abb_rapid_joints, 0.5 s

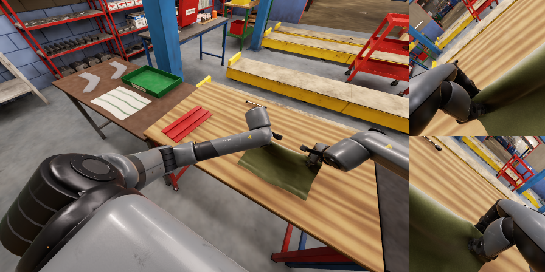R joints 67 60 -77 92 -131 54 -114, 624 -167 76, 2 -1 -100, 100 -9 2, 2, tips 17 33 124, 24 51 125, 6 51 125, -13 48 121. L joints 34 21 -41 92 12 -74 46, 639 56 77, 1 0 -100, -100 9 -1, 1, tips 17 -32 124, 24 -50 125, 6 -48 124, -14 -43 57. Torso joints 750. Base. Camera 117 40 621, 55 34 -76, 52 -85 0
T_ROB_R: MoveAbsJ [66.7,60.3,-77.1,91.6,-130.8,54.1,-113.7], vmax, fine, tool0;
T_ROB_R: g_MoveTo 1.9;
T_ROB_R: Set_thumb [17.0,32.5,123.7];
T_ROB_R: Set_index [23.8,50.6,125.0];
T_ROB_R: Set_middle [5.6,51.1,124.9];
T_ROB_R: Set_ring [-12.6,48.0,121.3];
T_ROB_L: MoveAbsJ [34.1,21.4,-41.4,91.9,12.3,-74.1,46.3], vmax, fine, tool0;
T_ROB_L: g_MoveTo 1.1;
T_ROB_L: Set_thumb [17.2,-31.5,123.7];
T_ROB_L: Set_index [23.7,-50.1,124.8];
T_ROB_L: Set_middle [5.6,-48.2,124.3];
T_ROB_L: Set_ring [-13.5,-42.6,56.9];
Set_torso [750.2];
Set_base [0.0,0.0,0.0];

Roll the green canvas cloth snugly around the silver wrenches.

T_ROB_R: MoveAbsJ [68.9,58.6,-76.0,85.9,-126.4,53.8,-119.3], vmax, fine, tool0;
T_ROB_R: g_MoveTo 0.4;
T_ROB_R: Set_thumb [21.1,64.5,110.0];
T_ROB_R: Set_index [21.7,29.6,114.7];
T_ROB_R: Set_middle [5.6,40.7,119.4];
T_ROB_R: Set_ring [-13.1,47.7,121.2];
T_ROB_L: MoveAbsJ [39.5,20.9,-40.7,87.2,15.7,-74.0,45.2], vmax, fine, tool0;
T_ROB_L: g_MoveTo 0.0;
T_ROB_L: Set_thumb [20.3,-63.7,110.1];
T_ROB_L: Set_index [22.6,-32.2,116.5];
T_ROB_L: Set_middle [5.6,-34.0,115.6];
T_ROB_L: Set_ring [-13.4,-42.6,56.8];
